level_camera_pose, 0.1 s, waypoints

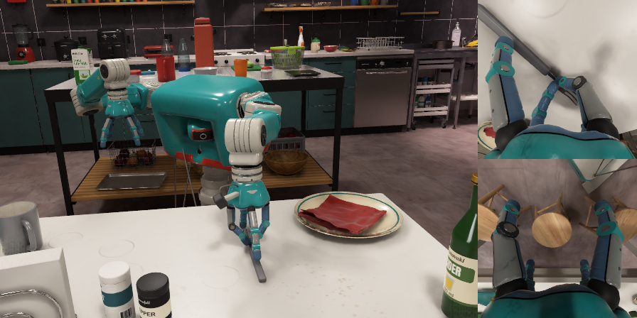R -376 324 1242, 0 100 0, 78 0 -62, 126, tips 0 -73 123, 72 0 123, 0 72 123, -72 0 123. L 9 411 735, 1 99 -11, -99 -1 -15, 0, tips 0 5 122, 80 0 120, 0 -5 121, -82 0 119. Camera 426, -1 31 95, 100 3 0
R406581561500600500578500438126t500500500i500500500m500500500r500500500 L502603434501599489401499485000t500500500i500500500m500500500r500500500

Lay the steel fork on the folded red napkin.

R406581560500600500578500438126 L500603450501599489401499483000t500496498m500505497r502500501
